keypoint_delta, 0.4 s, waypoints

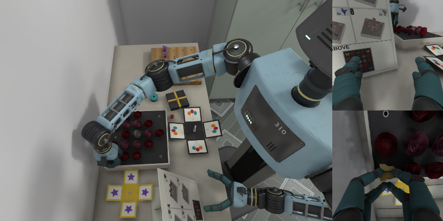R -220 803 260, 1 100 -7, 100 0 5, 8, tips 18 -13 129, 19 11 130, -19 3 130, -19 -7 130. L 162 827 153, -95 26 19, 20 0 98, 112, tips 19 66 131, 19 -66 131, -19 -66 131, -19 66 131. Base. Camera 1642, 0 85 53, 100 1 0

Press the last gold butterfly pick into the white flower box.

R500506499508501501492501500t500515493i500474486m500474483r500526484 L500500500t500500500i500500500m500500500 B500500500
